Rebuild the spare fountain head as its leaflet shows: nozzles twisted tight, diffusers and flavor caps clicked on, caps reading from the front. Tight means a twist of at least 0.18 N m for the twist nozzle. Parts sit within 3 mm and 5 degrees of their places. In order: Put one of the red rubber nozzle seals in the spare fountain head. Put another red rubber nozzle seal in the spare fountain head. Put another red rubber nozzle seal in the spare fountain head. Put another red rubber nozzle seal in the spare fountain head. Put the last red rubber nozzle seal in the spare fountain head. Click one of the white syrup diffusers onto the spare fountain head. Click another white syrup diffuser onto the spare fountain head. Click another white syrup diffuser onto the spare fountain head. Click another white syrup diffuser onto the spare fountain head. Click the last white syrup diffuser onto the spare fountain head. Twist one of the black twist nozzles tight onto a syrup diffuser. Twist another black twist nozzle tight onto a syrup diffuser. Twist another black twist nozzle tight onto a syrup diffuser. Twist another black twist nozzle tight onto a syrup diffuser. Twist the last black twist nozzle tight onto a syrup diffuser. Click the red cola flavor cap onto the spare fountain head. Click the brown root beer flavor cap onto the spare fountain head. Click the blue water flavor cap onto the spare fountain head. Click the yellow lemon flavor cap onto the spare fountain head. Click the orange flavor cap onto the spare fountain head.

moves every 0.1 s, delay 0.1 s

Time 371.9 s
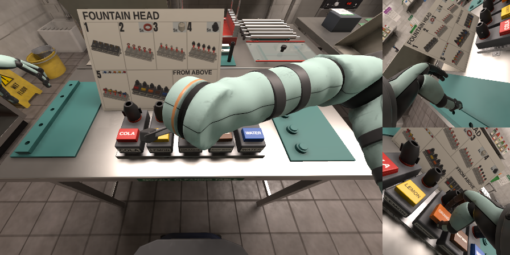C554 R501577304500600500499500600030t508519604i513561605m503562605e574535297 L397562323500600500443500418063t513499605i518423606m504423605e370534235 E500537

hold
R500499499500501500500
R498500499500502500500i504472490m501488496e495504501
hold
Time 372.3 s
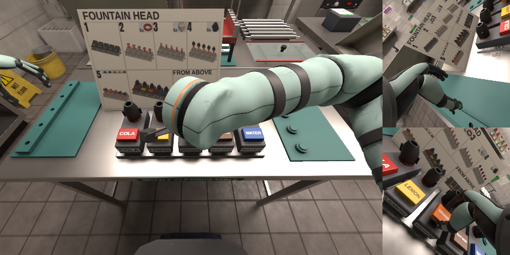C554 R500578304501600500500500600030t509519604i512561605m501561605e573535297 L397562323500600500443500418063t513499605i518423606m504423605e369534235 E500537

R500500498
R501504498
R501507499
R501507499
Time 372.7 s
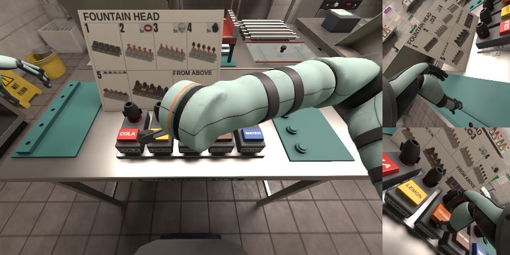C554 R500580304501600500500500600030t509519604i512561605m501561605e572537297 L397562323500600500443500418063t513499605i518423606m504423605e370534235 E500537

R501506499
R501505499
R501506499
hold
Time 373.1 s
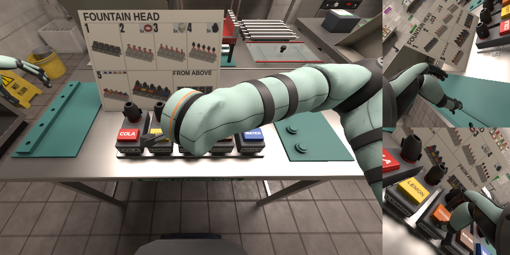C554 R500582304500600500500500600030t509519604i512561605m501561605e572539298 L397562323500600500443500418063t513499605i518423606m504423605e370534236 E500537

R501504499
R501500499
R502496499
Rt505536485i505473490
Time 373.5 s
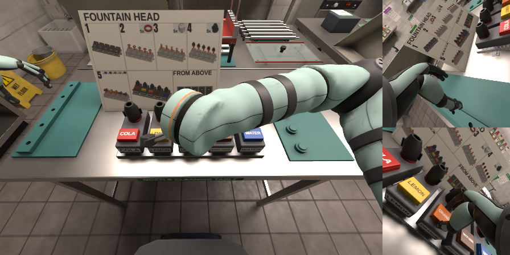C554 R500582304501600500500500600030t509519604i512560605m501561605e572538298 L397563323501600500443500418063t513499605i518423606m504423605e370534236 E500537

R501497498
Rt504536485i502476491
Rt505534486i493486496
Rt505532488i492489497m500490497
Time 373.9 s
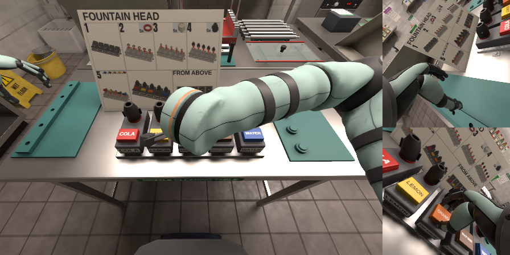C554 R500581304501600500501500600029t509518604i525559605m502561605e572537297 L397562323500600500443500418063t513499605i518423606m504423605e369534235 E500537

Rt506530489i496486496
R502498499t507530489i497482495
Rt508532488i497480494m501488496
R501497499t508533487i496479494
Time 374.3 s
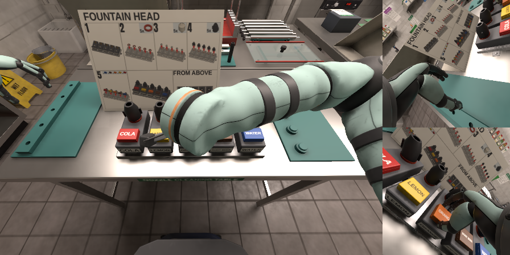C554 R500581304501600500501500600030t509519604i522561605m501562605e572537297 L397562323500600500443500418063t513499605i518423606m504423605e370534235 E500537

hold
R501498499t507534486i496478493m501488496
hold
Rt507534486i497476492
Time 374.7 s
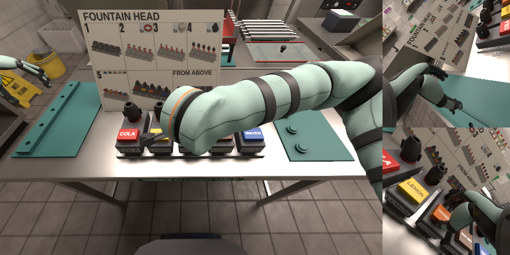C554 R500581304501600500500500600030t510519604i520562605m500562605e572537297 L397562323501600500443500418063t513499605i518423606m504423605e370534235 E500537

hold
hold
R501495499
R501491499
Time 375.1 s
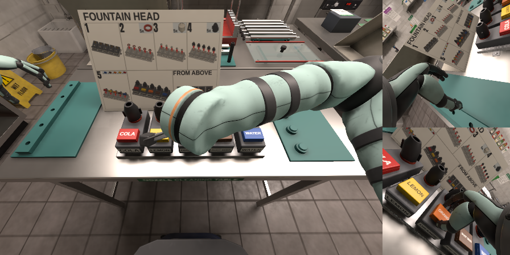C554 R500581304501600500500500600030t511519604i519562605m500562605e572537297 L397562323501600500443500418063t513499605i518423606m504423605e370534235 E500537

R501491499
R501494499e501503501
R501496499
R501497499
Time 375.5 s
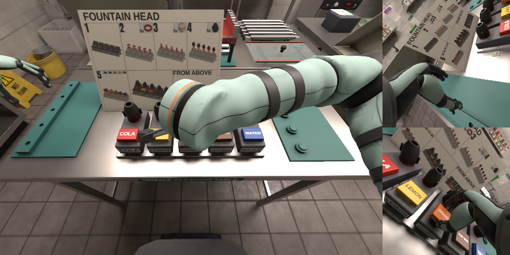C554 R500578304501600500500500600030t511519604i519562605m500561605e572535297 L397562323500600500443500418063t513499605i518423606m504423605e370534235 E500537

hold
hold
hold
R501499499500497500500
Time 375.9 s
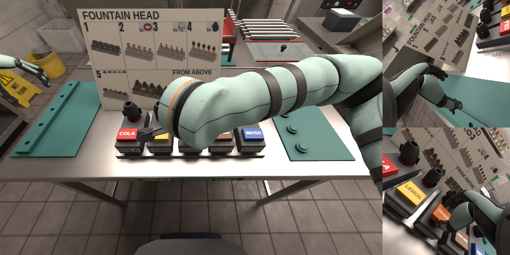C554 R500577304501600500500500600030t511519604i519562605m500561605e572535297 L397562323500600500443500418063t513499605i518423606m504423605e370534235 E500537

R501500499500494500500
R501500499501495500500
R501501499
R500503498500499501500
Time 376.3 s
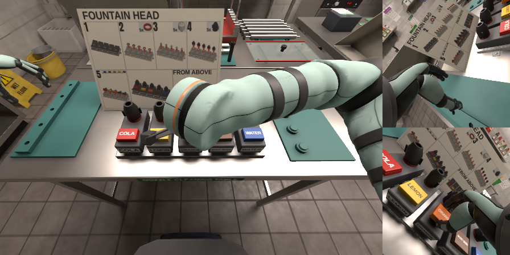C554 R500578304501600501494499600030t511519604i519562605m500561605e574538297 L397562323500600500443500418063t513499605i518423606m504423605e369534235 E500537

R500505498
R501506499
R501506499
R501505499i498475491m503488496
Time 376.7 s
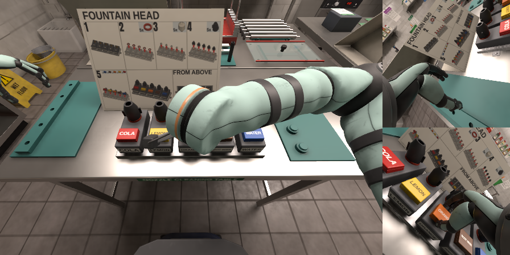C554 R500581304500600500493500600030t511519604i519562605m500561605e574541297 L397562323500600500443500418063t513499605i518423606m504423605e370534235 E500537

R501504499
R501504499
R501503499t506535485i497474491
R501499499t506536484m502487496
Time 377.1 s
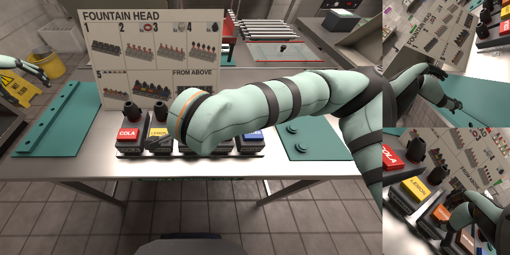C554 R500582304500600501494499600030t512519604i519561605m502561604e574541298 L397562323500600500443500418063t513499605i518423606m504423605e369534235 E500537

R500495499t506537484
R501495499i499473490
hold
Rt506536484i499475491m501488496
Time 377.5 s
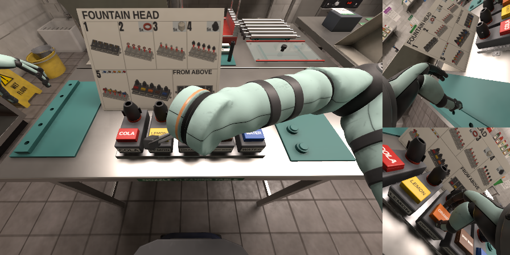C554 R500581303500600500493500600030t512519604i521561605m503561605e574540297 L397562323500600500443500418063t513499605i518423606m504423605e369534235 E500537

Rt506535485i496476491
Rt506533487i495477492
Ri496478492m501489496
R500498499t506532488i497478493
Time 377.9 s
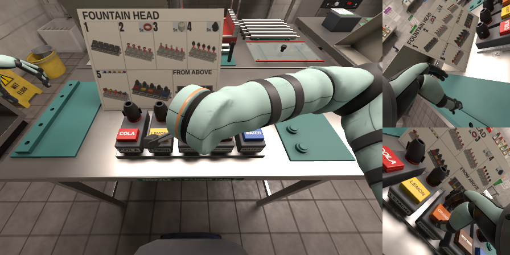C554 R500580304500600500494500600030t512518604i519561605m502561605e574540297 L397562323500600500443500418063t513499605i518423606m504423605e370534235 E500537

R501494499m501490497
R501491498e500499500
R500491498e499500500
R501494499
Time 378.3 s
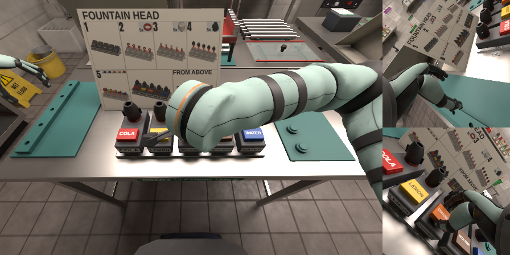C554 R500578303500600500493500600030t515518604i518561605m502560604e574539297 L397562323500600500443500418063t513499605i518423606m504423605e370534235 E500537

R501496499t502533487i499477492
R501497499
hold
Rt502534486i500475492m501490497
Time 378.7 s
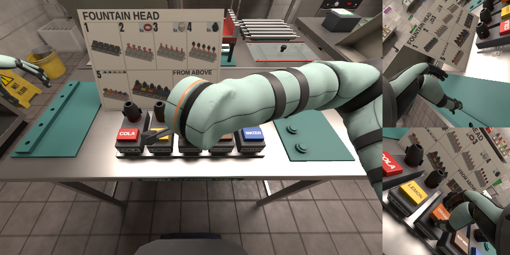C554 R500577304500600500494500600030t514519604i517561605m502560605e574538297 L397562323500600500443500418063t513499605i518423606m504423605e370534235 E500537

hold
hold
R502499499500495500500
R502500500500491500500t503533487i499476492
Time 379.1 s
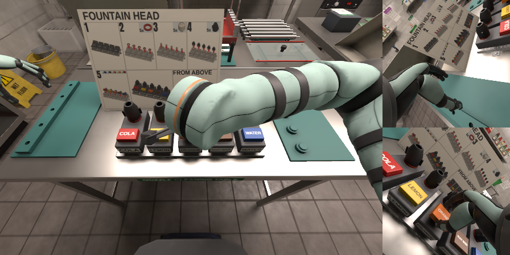C554 R500577304500600500490500600030t513519604i518561605m502561605e575539297 L397562323501600500443500418063t513499605i518423606m504423605e370534235 E500537

R502500500500494500500
R502501499500497500500t503532488i498477492
R501503498
R500505499t503530489i498478493
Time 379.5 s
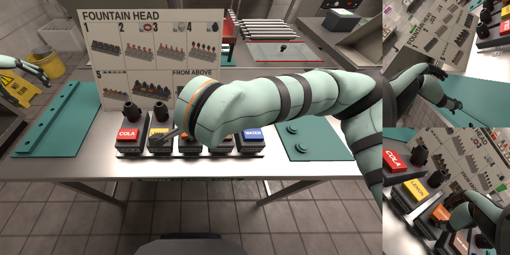C554 R500579304500600500484500599030t512519604i517561605m502561605e576543297 L397562323501600500443500418063t513499605i518423606m504423605e369534235 E500537

R500506499
R501506499t503531488
R502507499
R501508499t504534486i498475491m502489496
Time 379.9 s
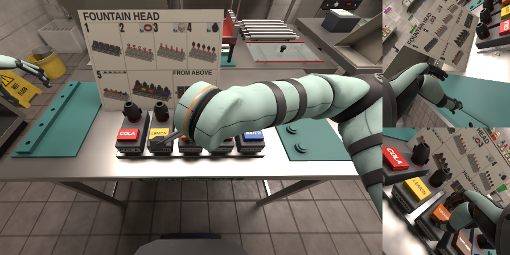C554 R500581304500600500484500599030t512519604i518561605m502561605e577545297 L397562323500600500443500418063t513499605i518423606m504423605e370534236 E500537

R501510499t505538483i498474490m502487495
R502511499t505539482i499473490
R502506499
R502505499t505540481
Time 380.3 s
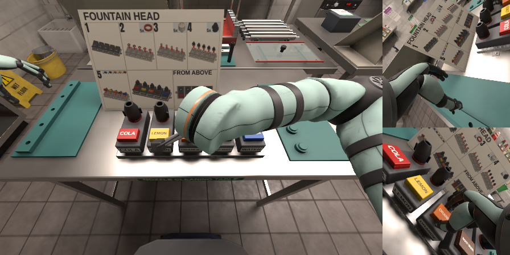C554 R500582304500600500484500599029t513519604i516561605m503560604e577546297 L397562323501600500443500418063t513499605i518423606m504423605e370534236 E500537

R502501499i501473490
R502497499
R501497499
Rt504539482i498474490m501488496
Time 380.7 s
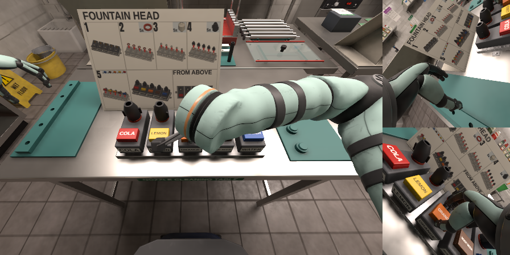C554 R500581304500600500484500599030t514518604i520561605m503560604e577545297 L397562323500600500443500418063t513499605i518423606m504423605e369534235 E500537

Rt503537484i497476492m501489497
R500498499t503536485m500490497
Rt502535486i496477492m500490497
Rt502534487i498478493
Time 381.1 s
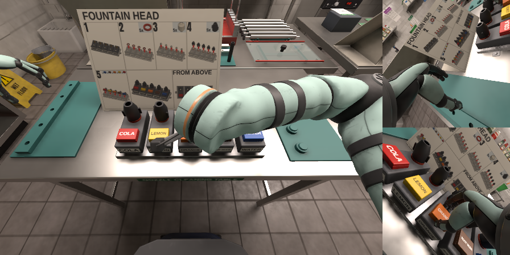C554 R500581304500600500484500599030t514518604i518561605m503560605e576545297 L397562323501600500443500418063t513499605i518423606m504423605e369534235 E500537

R501498499t503532487i498479493m501491497
R501497499t503532488
hold
R501498499t503533487i500478493m501490497
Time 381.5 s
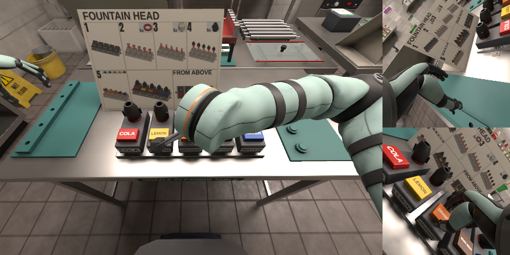C554 R500581304500600500484500599030t514518604i517561605m503560605e576545297 L397562323500600500443500418063t513499605i518423606m504423605e370534235 E500537

Rt503535485i500477492
Ri500476492m501489496
hold
hold
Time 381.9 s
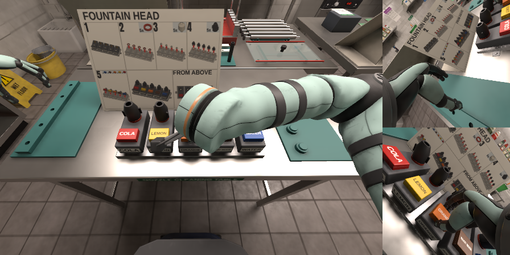C554 R500581304500600500484500599030t514518604i518561605m504560605e577545297 L397562323500600500443500418063t513499605i518423606m504423605e370534235 E500537

R501495499i499477492e499503500
R501492499
R501492499500501500500
R501492499500503500500
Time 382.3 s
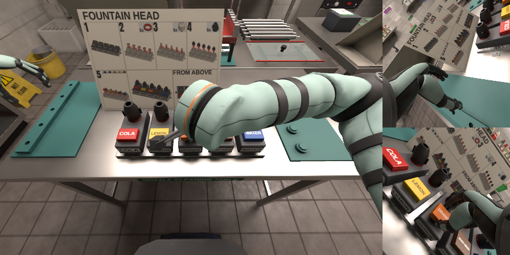C554 R500579304500600500485500599030t514518604i517561605m504560605e576543297 L397562323500600500443500418063t513499605i518423606m504423605e370534235 E500537

R500493499500504500500
R500495499500504500500
R501496499
hold
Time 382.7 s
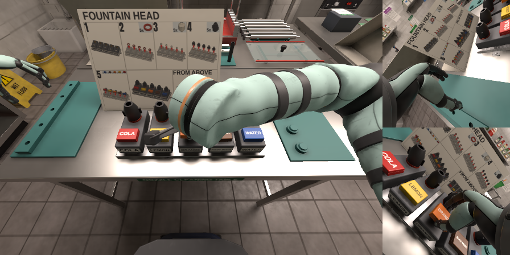C554 R500577304500600500490500599030t514518604i517561605m504560605e575539297 L397562323500600500443500418063t513499605i518423606m504423605e370534235 E500537

hold
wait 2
R501500498
R501502498
R501504498
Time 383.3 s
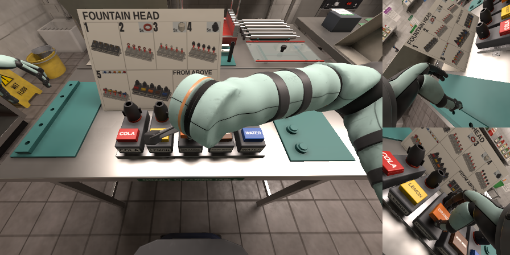C554 R500578304500600500490500599030t514518604i517561605m504560605e575540297 L397562323501600500443500418063t513499605i518423606m504423605e370534235 E500537

R501506498
R501506499
R501506499
R501505499
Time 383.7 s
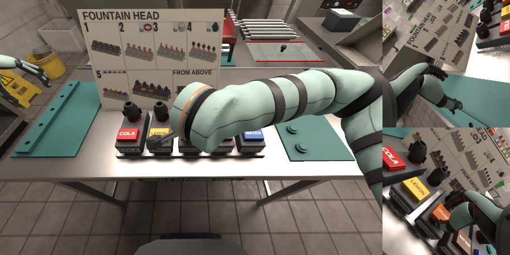C554 R500581304500600500490500599030t514518604i517561605m504560605e575542297 L397562323500600500443500418063t513499605i518423606m504423605e370534235 E500537

R501505499
R501506499
R501507499t503536485i500476492
Re500511500
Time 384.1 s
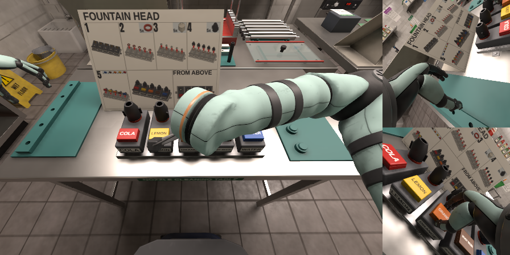C554 R500582304500600501490499599030t513519604i517561605m504560604e575544298 L397562323500600500443500418063t513499605i518423606m504423605e369534236 E500537

Rt504537483i500474491m500488496
hold
hold
R502501499t504538483
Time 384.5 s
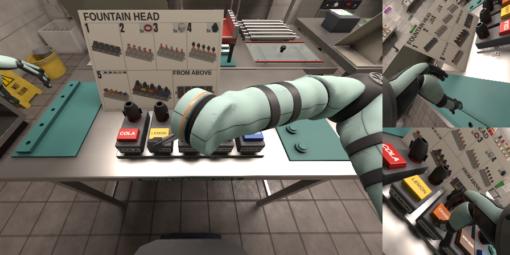C554 R500582304500600501490499599029t514519604i517561605m503560604e575545298 L397562323500600500443500418063t513499605i518423606m504423605e369534236 E500537

R502497498
R501497498
R501497499t503537484
hold
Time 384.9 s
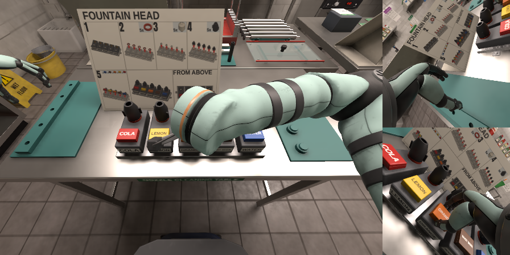C554 R500581303500600500490500599030t514519604i517561605m503561604e575543297 L397562323501600500443500418063t513499605i518423606m504423605e370534235 E500537

R501497498t503536485i499476492m501489497
hold
Rt503534486
Rm500488496
R502497499i501476492
Rt502526491i501482495m500491497
R501498499t500509498i500494499m501497499
Rt500499500i499500500m501501500
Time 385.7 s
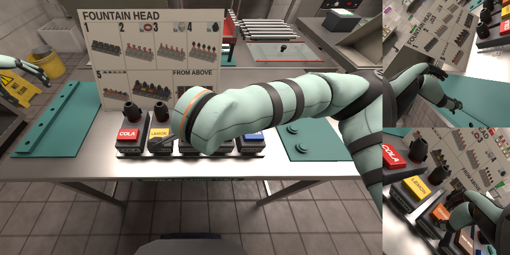C554 R500582304500600500490500599031t514518604i518562605m503561605e575543297 L397562323500600500443500418063t513499605i518423606m504423605e370534235 E500537

Rt500499500i499501500m500502500
R501497498t500499500i499502500m500502500
R501489498t500499500i499502500m500502500
R502478499t500494500i499505500m500505500
